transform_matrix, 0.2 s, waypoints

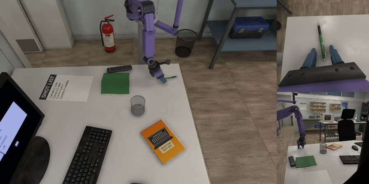R 219 348 17, -42 28 -86, 55 83 0, 45. Camera 940 774 924, -46 -41 -79, -67 74 1
matrix: -0.719 0.552 -0.422 0.219 0.476 0.834 0.279 0.348 0.506 -0.001 -0.863 0.017; gripper: 0.045

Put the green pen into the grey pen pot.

matrix: -0.721 0.552 -0.418 0.220 0.479 0.834 0.274 0.349 0.500 -0.003 -0.866 0.013; gripper: 0.048
